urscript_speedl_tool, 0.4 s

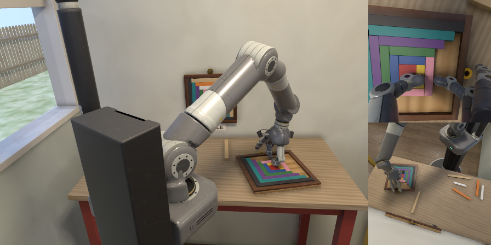R 361 692 1093, -15 99 4, -10 -5 99, 18, tips 0 -23 158, 30 111 168, 0 19 160, -30 110 168. Base. Camera 1573, -3 40 92, 100 6 0

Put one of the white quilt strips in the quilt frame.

speedl(in_tool([0.002, 0.001, -0.015, 0.00, 0.00, 0.00]), a=5)
rq_move(219)
set_thumb([0.000, 0.000, 0.000])
set_index([0.000, 0.027, -0.021])
set_middle([0.000, 0.003, 0.000])
set_ring([0.000, 0.030, -0.021])
set_base([0.000, 0.000, 0.000])
